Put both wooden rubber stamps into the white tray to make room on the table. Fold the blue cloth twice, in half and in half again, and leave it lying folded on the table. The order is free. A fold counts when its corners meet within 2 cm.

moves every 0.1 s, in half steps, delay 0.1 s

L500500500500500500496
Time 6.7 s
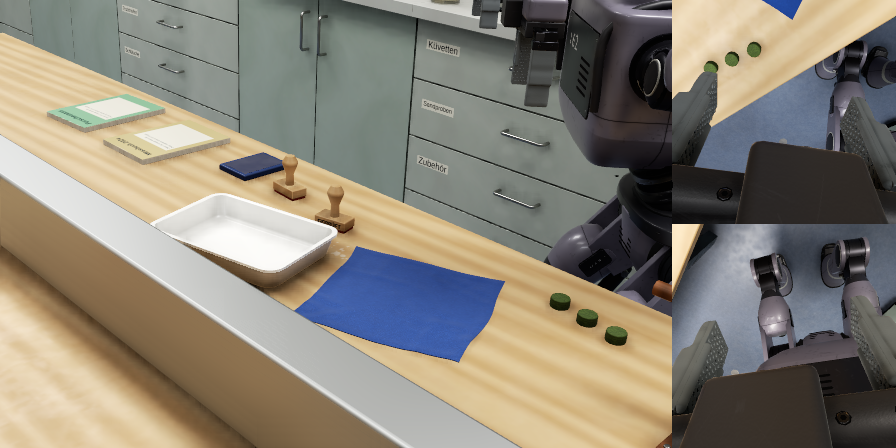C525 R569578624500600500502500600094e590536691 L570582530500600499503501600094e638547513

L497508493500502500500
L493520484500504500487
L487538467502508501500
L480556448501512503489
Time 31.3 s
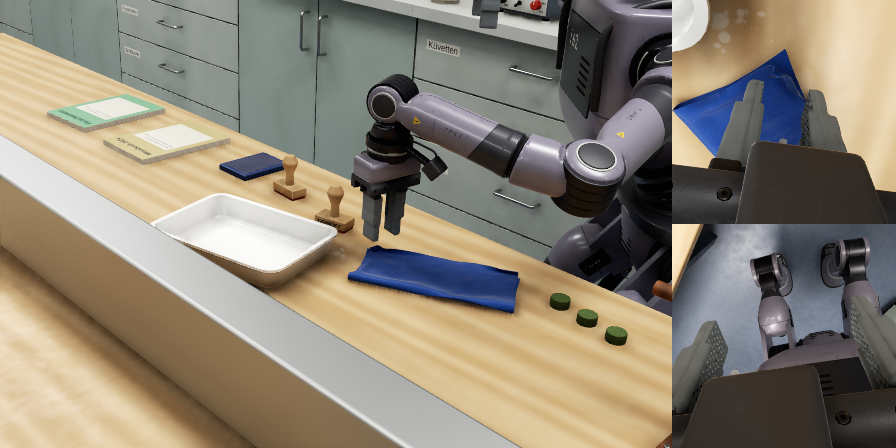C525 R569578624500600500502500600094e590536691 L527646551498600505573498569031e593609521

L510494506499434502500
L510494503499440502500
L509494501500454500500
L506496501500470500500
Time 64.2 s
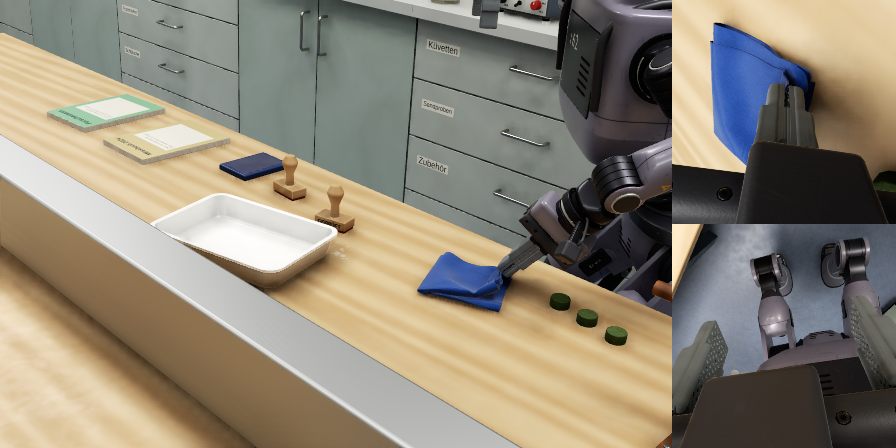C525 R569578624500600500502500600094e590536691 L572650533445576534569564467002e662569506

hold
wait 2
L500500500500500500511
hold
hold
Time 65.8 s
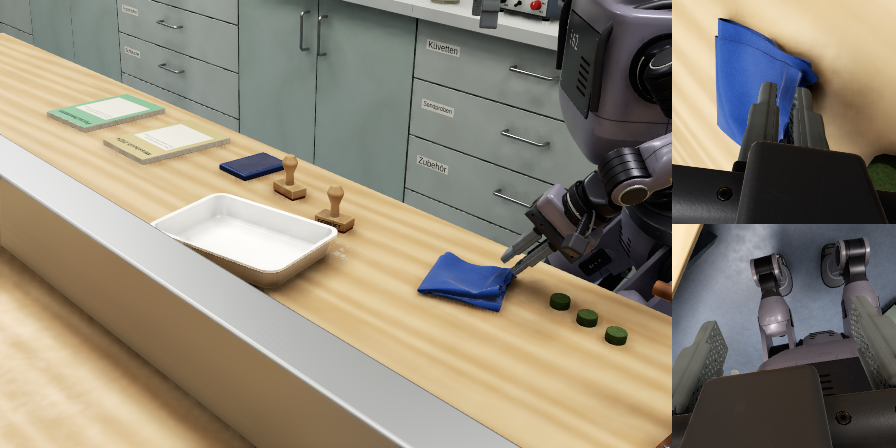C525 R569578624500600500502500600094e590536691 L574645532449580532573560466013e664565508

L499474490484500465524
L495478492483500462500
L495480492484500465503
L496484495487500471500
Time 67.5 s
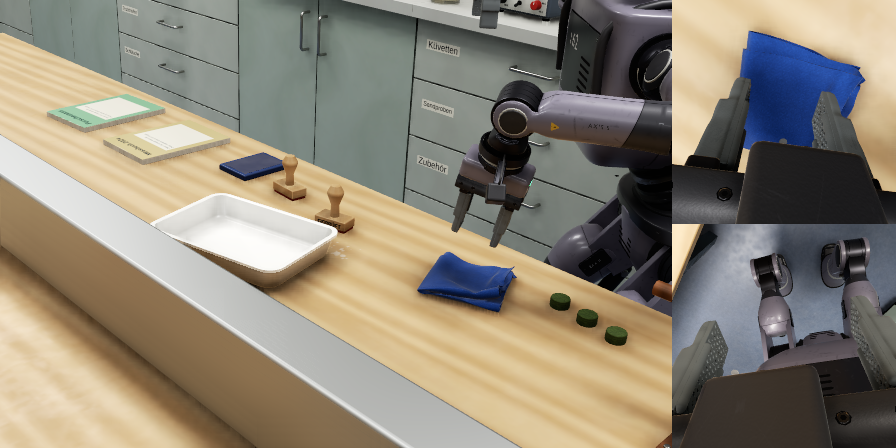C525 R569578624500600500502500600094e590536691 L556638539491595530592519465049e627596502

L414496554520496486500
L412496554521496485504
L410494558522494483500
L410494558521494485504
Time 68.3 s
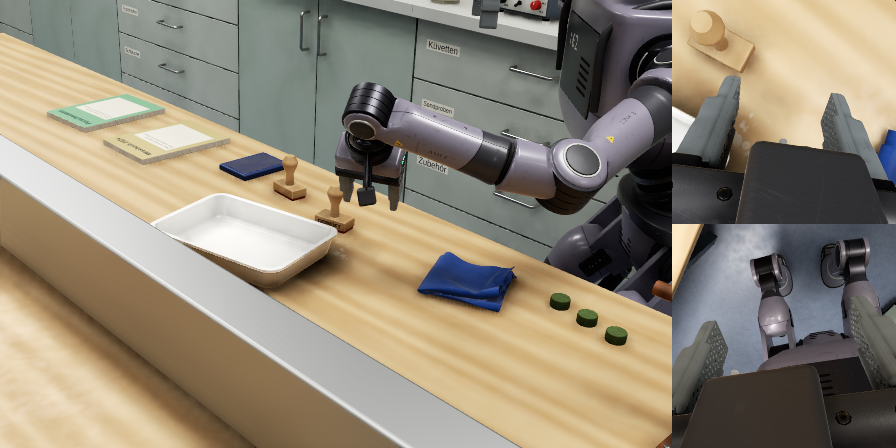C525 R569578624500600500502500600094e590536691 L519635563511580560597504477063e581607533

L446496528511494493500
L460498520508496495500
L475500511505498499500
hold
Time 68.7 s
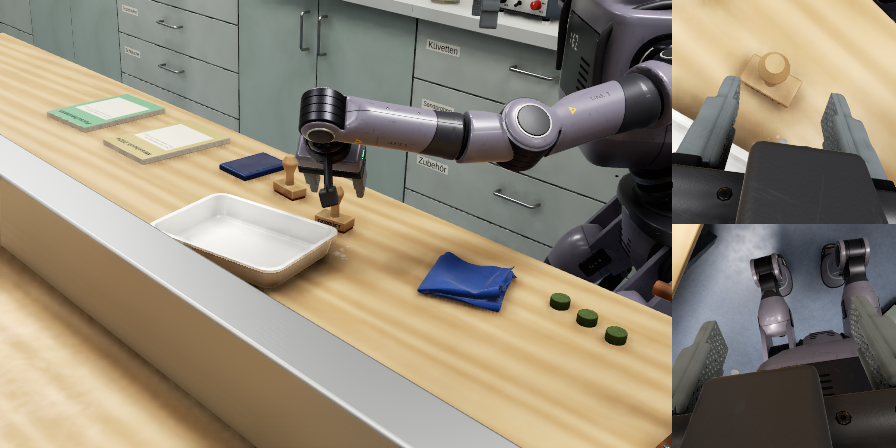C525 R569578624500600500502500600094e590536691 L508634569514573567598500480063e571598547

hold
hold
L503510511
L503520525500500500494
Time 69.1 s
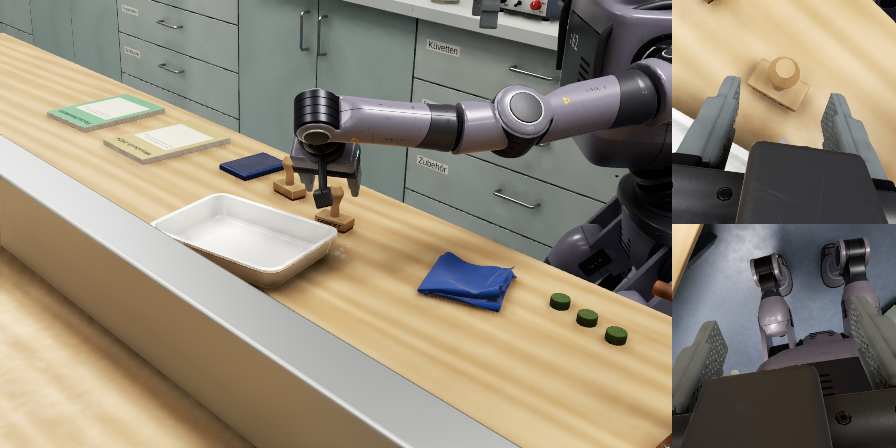C525 R569578624500600500502500600094e590536691 L508635570513573567598500480063e571599547

L503532537
L504536544
L506536541
L507532532
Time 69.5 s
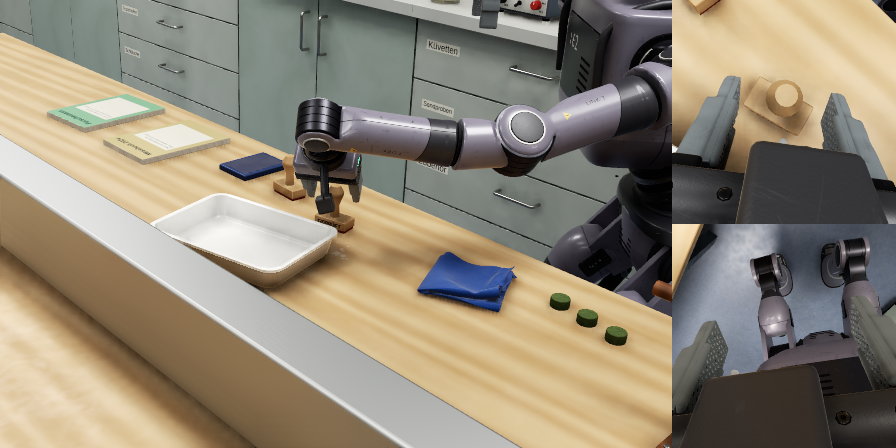C525 R569578624500600500502500600094e590536691 L509642578514573567598500480062e573607546

L505526524
L504518516
L502508508
hold
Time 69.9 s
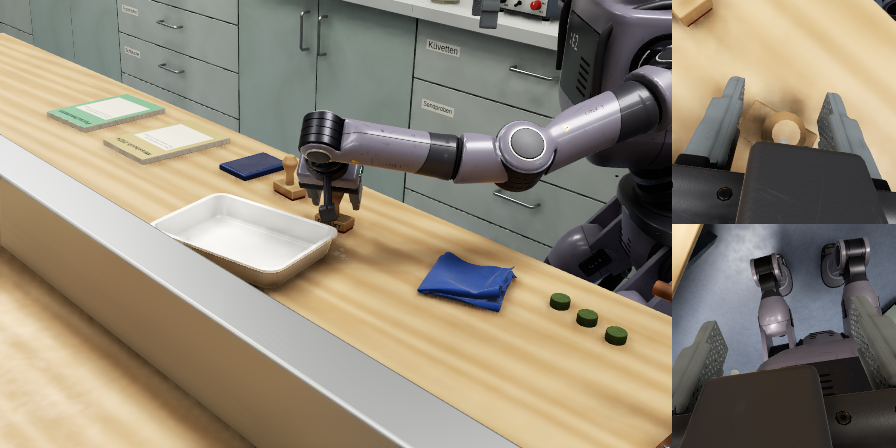C525 R569578624500600500502500600094e590536691 L510647583513573567598500480057e574611547

hold
L500500500500500500460
L500500500500500500460
L500500500500500500460
hold
L500500500500500500461
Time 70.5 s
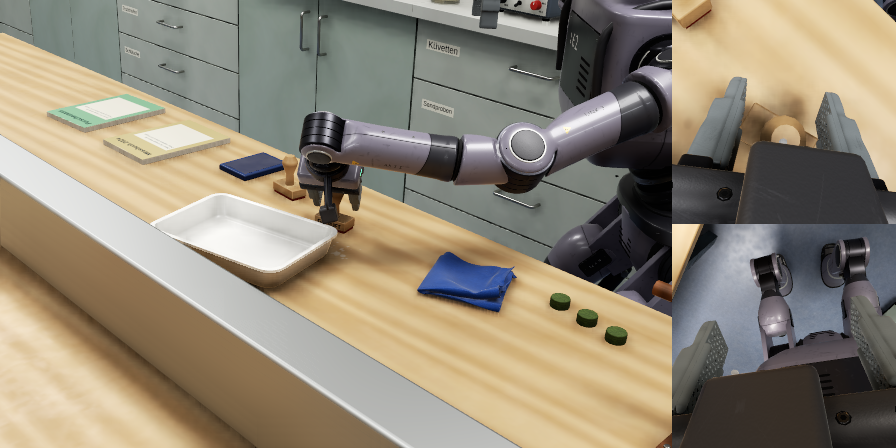C525 R569578624500600500502500600094e590536691 L510647583513573567598500480027e574611547

hold
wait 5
L498478499
L495456497500496500500
L481440493500486500500
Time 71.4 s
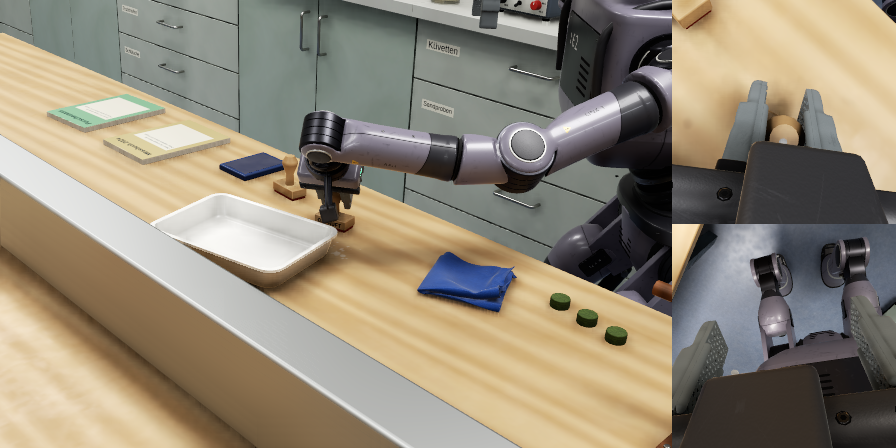C525 R569578624500600500502500600094e590536691 L510643583513573567598500481026e574609546

L466438487500474500500
L453452481500462500500e498472487
L447470480502456501500
L449488481502454501500
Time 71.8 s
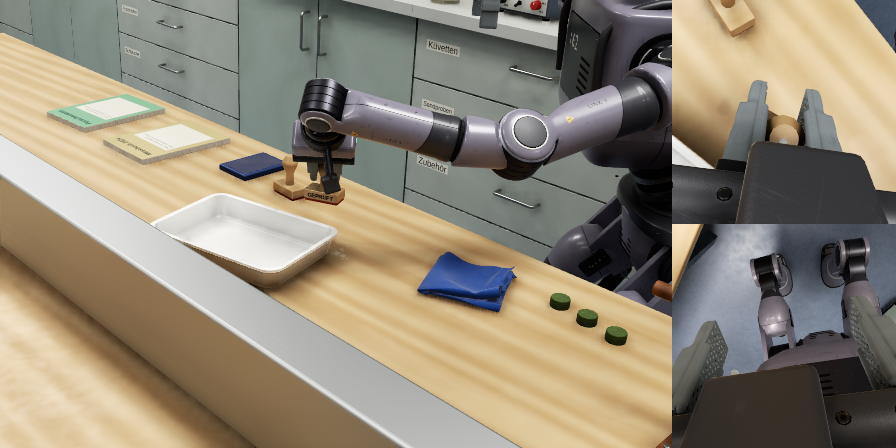C525 R569577624500600500502500600094e590536691 L501632580498573568600500503026e574604544

L451496480500454500500
L454500480500454500500
L454500480500454500500
L455500478502454501500
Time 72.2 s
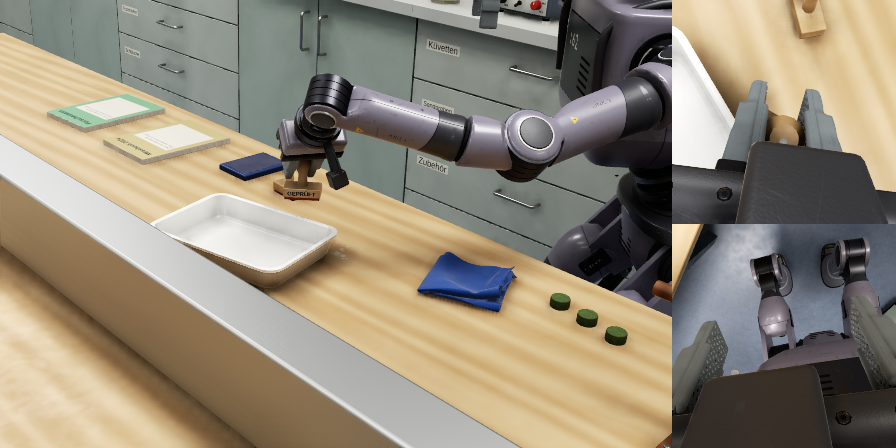C525 R569578624500600500502500600094e590536691 L491631575474573563592499538026e575606542

L457500479499454502500
L457500479499454502500
L455498478500454500500
L456500476500454500500
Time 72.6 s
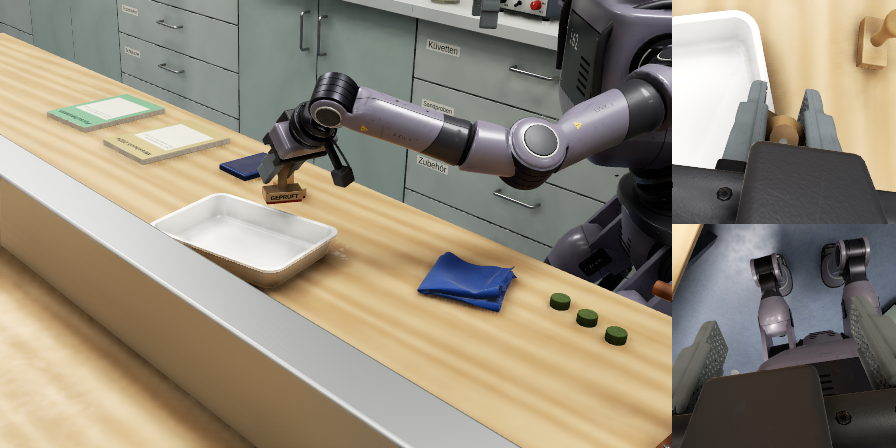C525 R569578624500600500502500600094e590536691 L481631570454573550573500568026e576607541

L455504478500456500500
L455522478502462501500
L456542476499470502500
L467554481499480502500
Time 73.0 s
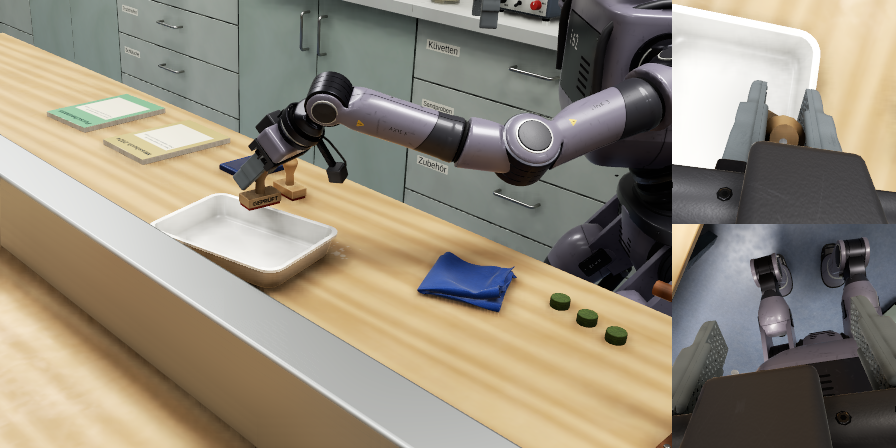C525 R569578624500600500502500600094e590536691 L471635565441573534549499587026e574607545

L479552488500490500500
L490540494500496500500
L497524498
L501512498
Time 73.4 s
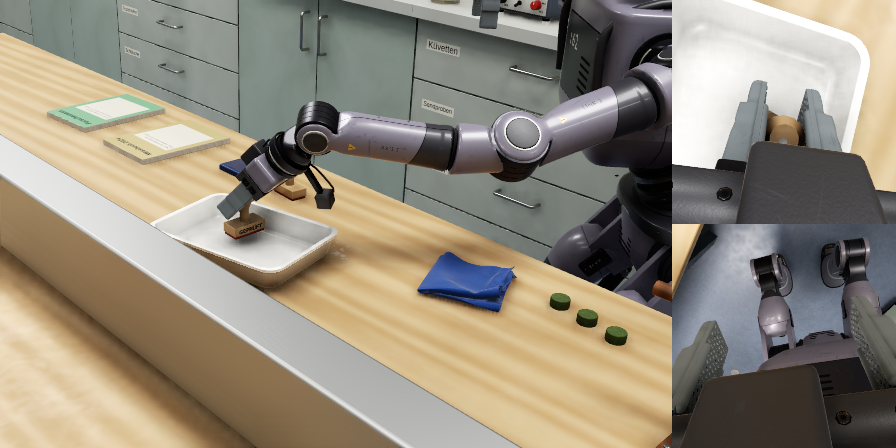C525 R569578624500600500502500600094e590536691 L467645563438573529543500590026e573608549

hold
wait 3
L500500500500500500520
hold
hold
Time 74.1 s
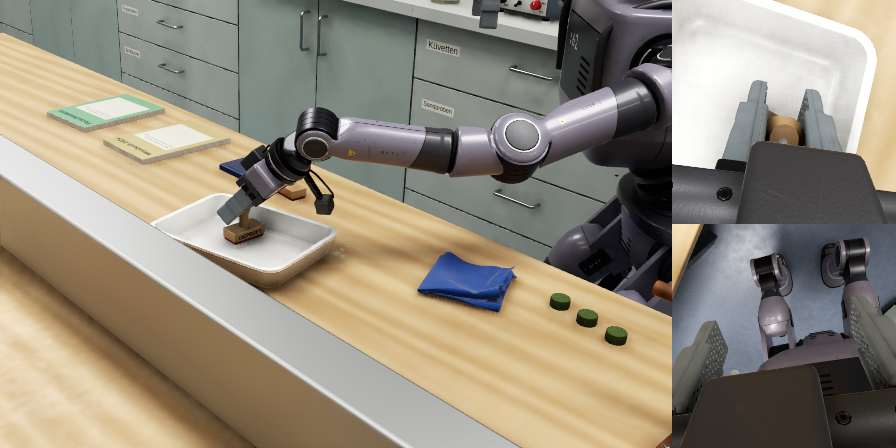C525 R569578624500600500502500600094e590536691 L467646563438573529543500590028e573608549

hold
hold
hold
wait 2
L505484499
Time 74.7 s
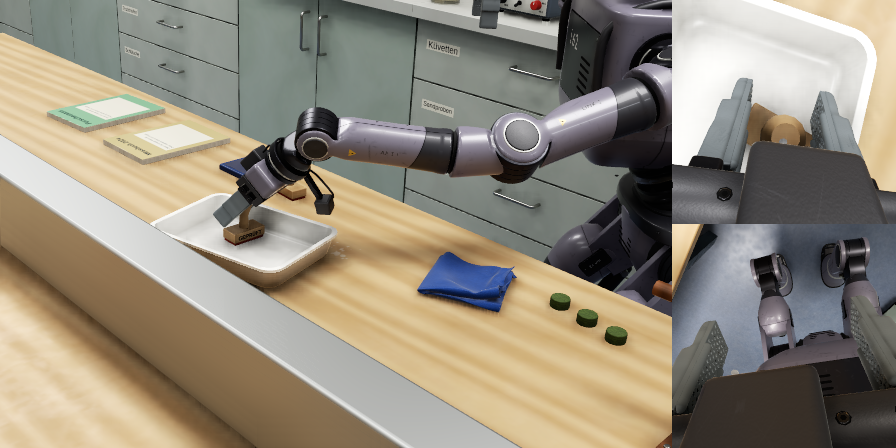C525 R569578624500600500502500600094e590536691 L467646563438573529543500590046e573608549

L512468500
L521450508498502496500e509488470
L529438522496502491500
L535440547492504486500
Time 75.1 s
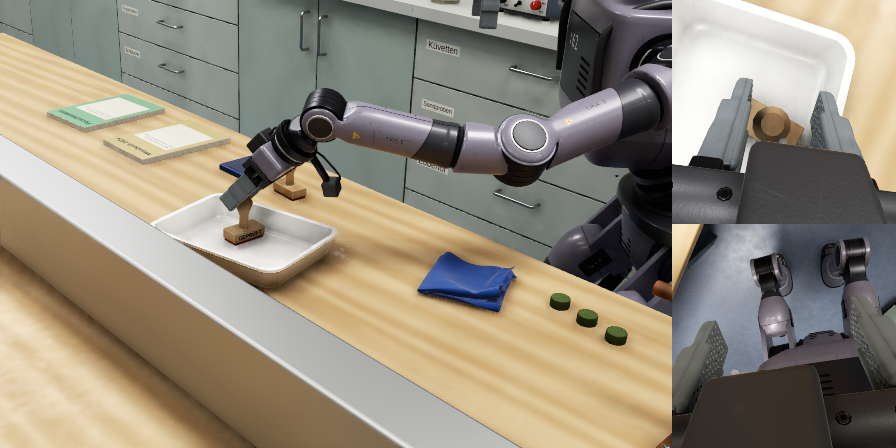C525 R569578624500600500502500600094e590536691 L471635565441575528543500590046e574606544

L540454570490506482500
L541474587489508479500
L544488594487508476500
L545498597488508474500
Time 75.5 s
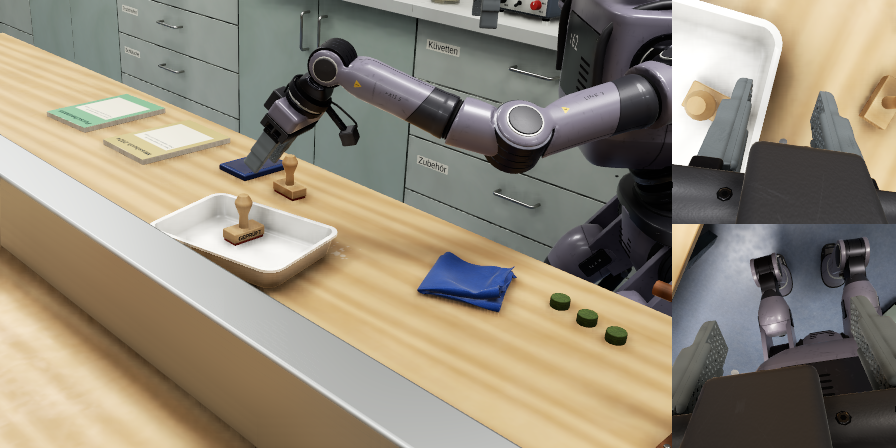C525 R569578624500600500502500600094e590536691 L480628583454586524548501588046e571602549

L545502597488508474511
L543508591487508476500
L540510582487508478518
L530508562490506485500
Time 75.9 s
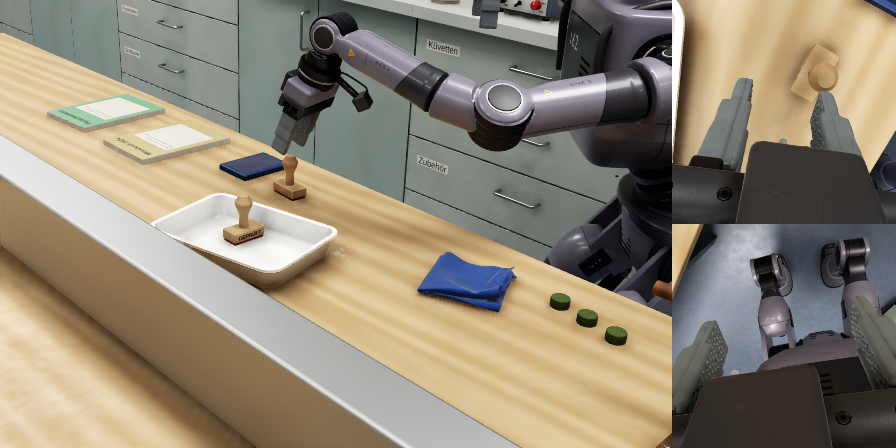C525 R569578624500600500502500600094e590536691 L490629603472595517554501584063e567598562

L519506542494504490500
L509504520
hold
L500500500
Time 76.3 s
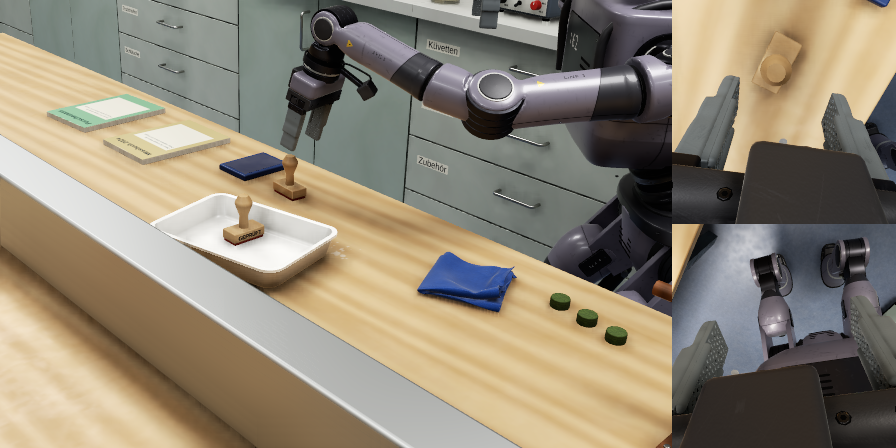C525 R569578624500600500502500600094e590536691 L493630608477596515555500584064e566598567

hold
L499502502500500500497
L493514500
L485528502500500500493
L477542503
L475552503500500500497
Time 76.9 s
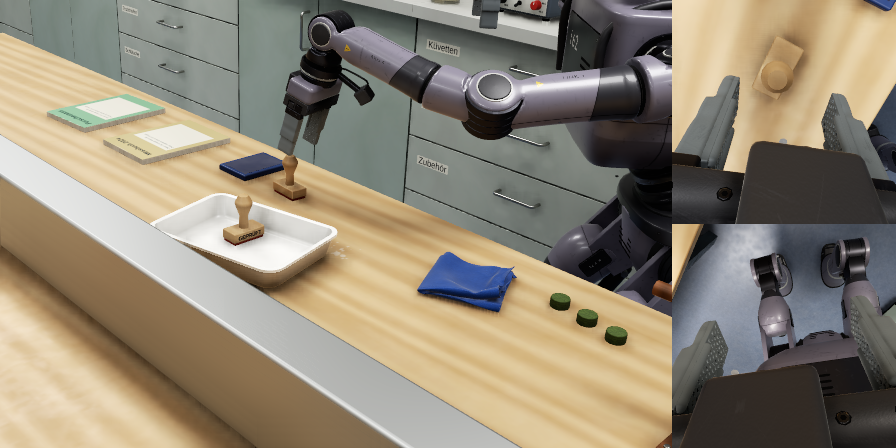C525 R569578624500600500502500600094e590536691 L490635609477596515555500584057e566598570

L478550506
L484544507
L491532504
L495522501
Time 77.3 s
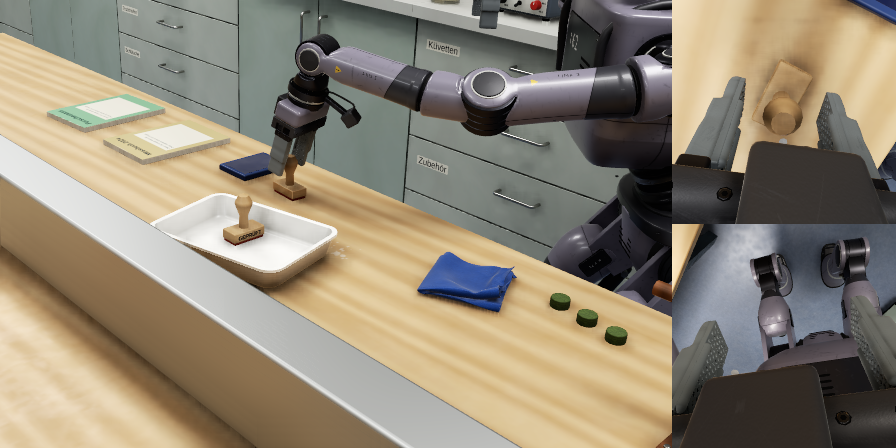C525 R569578624500600500502500600094e590536691 L486645610477596515555500583056e566599576

L496512502
hold
hold
L501498498500500500460
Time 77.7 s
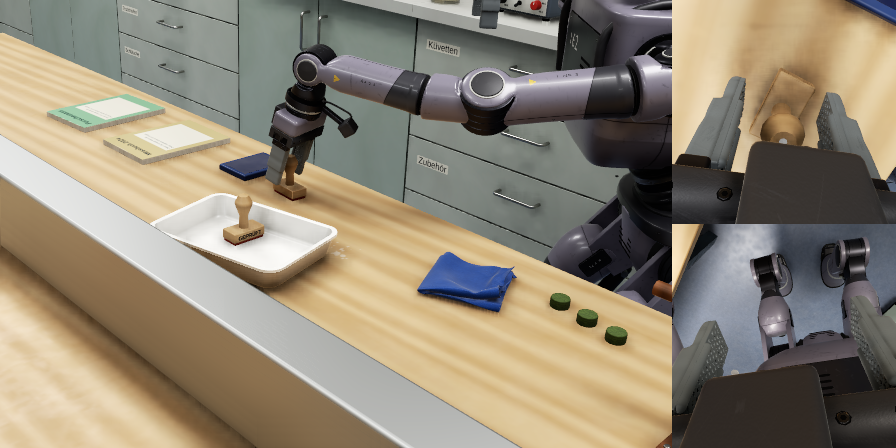C525 R569578624500600500502500600094e590536691 L486648610477596515555500583056e566600578

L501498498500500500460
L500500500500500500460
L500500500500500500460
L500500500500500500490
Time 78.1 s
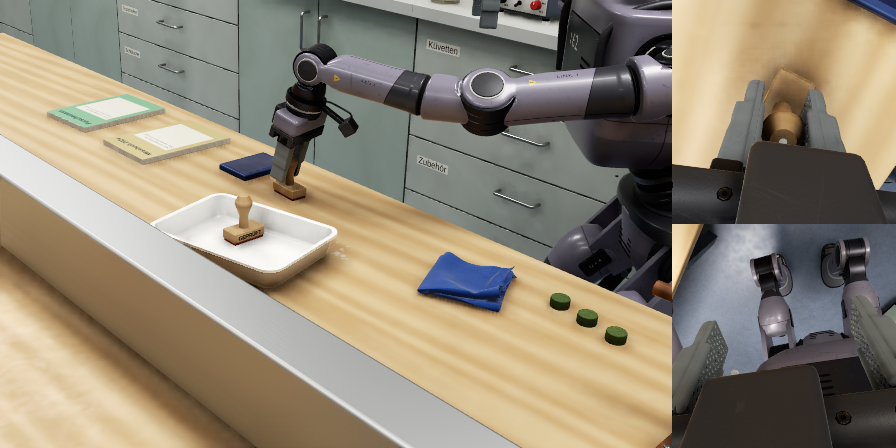C525 R569578624500600500502500600094e590536691 L486647610477596515555500583027e566600577

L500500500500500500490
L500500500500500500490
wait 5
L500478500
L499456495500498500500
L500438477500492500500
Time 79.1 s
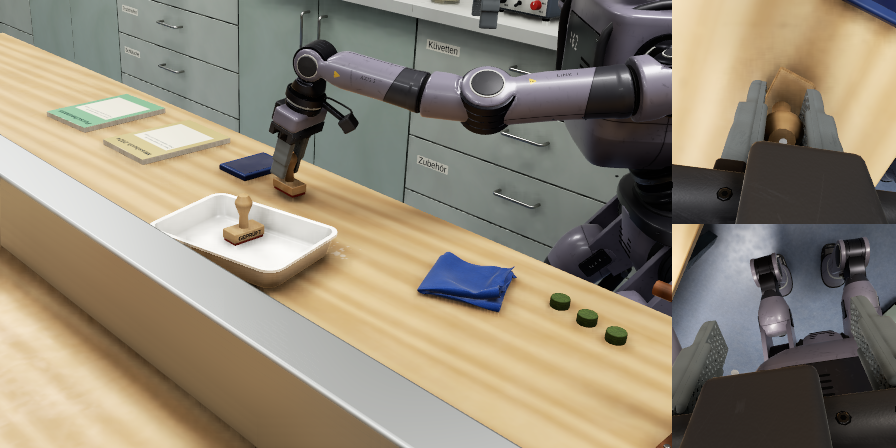C525 R569578624500600500502500600094e590536691 L486643610477596515555500584027e566597577

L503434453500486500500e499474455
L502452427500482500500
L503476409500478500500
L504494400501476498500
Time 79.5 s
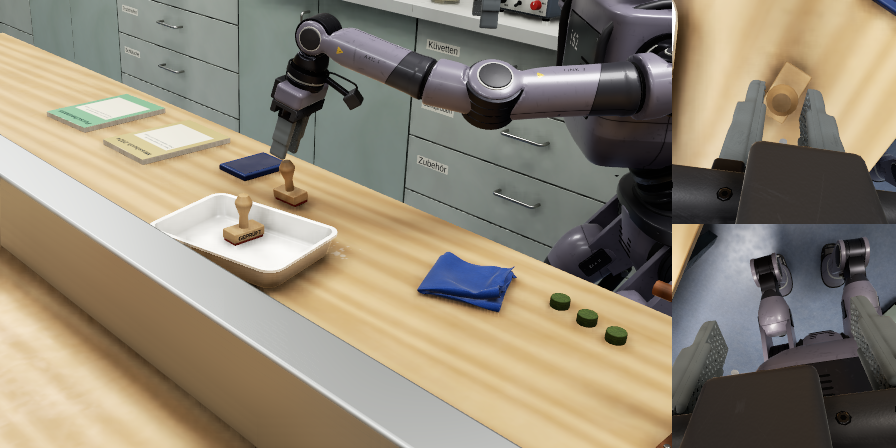C525 R569578624500600500502500600094e590536691 L486632595475596511543501590020e566595565

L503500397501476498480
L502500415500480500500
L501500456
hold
